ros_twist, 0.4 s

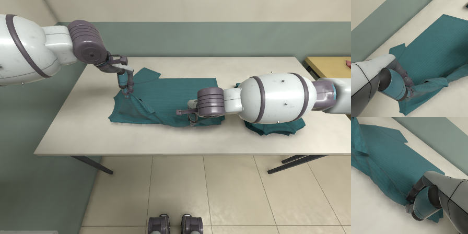R 526 -83 881, -16 0 -99, 99 5 -16, 0, tips 21 52 150, 31 70 154, 6 67 152. L 605 216 1000, -27 4 -96, -95 16 28, 0, tips 21 -47 154, 29 -65 155, 6 -61 155. Base. Head 0 56. Camera 184 0 1437, 56 0 -83, 0 -100 0

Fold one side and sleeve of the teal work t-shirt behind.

right_twist: {linear: {x: -0.048, y: 0.001, z: -0.035}, angular: {x: 0.01, y: -0.08, z: -0.08}}
right_gripper: {position: 0.000}
right_thumb: {thumb_x: 0.000, thumb_y: 0.000, thumb_z: 0.000}
right_index: {index_x: 0.000, index_y: 0.000, index_z: 0.000}
right_middle: {middle_x: 0.000, middle_y: 0.000, middle_z: 0.000}
left_twist: {linear: {x: -0.083, y: 0.013, z: 0.016}, angular: {x: 0.01, y: 0.07, z: 0.21}}
left_gripper: {position: 0.000}
left_thumb: {thumb_x: 0.000, thumb_y: 0.000, thumb_z: 0.000}
left_index: {index_x: 0.000, index_y: 0.000, index_z: 0.000}
left_middle: {middle_x: 0.000, middle_y: 0.000, middle_z: 0.000}
cmd_vel: {linear: {x: 0.000, y: 0.000}, angular: {z: 0.000}}
head: {pan: 0.00, tilt: 0.00}
